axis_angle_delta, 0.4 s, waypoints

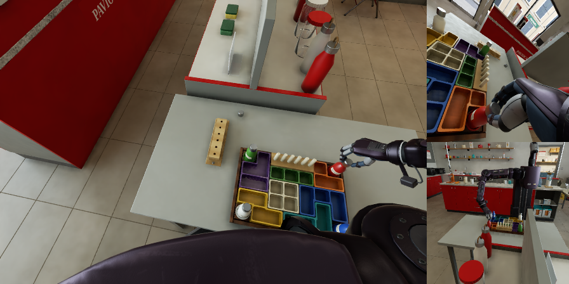R 294 -475 123, 1 2 -100, 76 65 1, 17, tips 13 23 104, 19 54 105, 5 52 105, -9 35 47, -18 35 43. Base. Camera 114 -14 700, 48 -7 -88, -15 -99 0

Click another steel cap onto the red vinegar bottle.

position: 0.0 0.0 -0.2; gripper: 0.3; thumb: 0.0 1.8 -0.6; index: -0.1 -1.1 -0.4; middle: 0.0 -0.9 -0.4; ring: 0.1 -0.1 0.0; little: 0.1 -0.1 0.0
base: 0.0 0.0 0.0
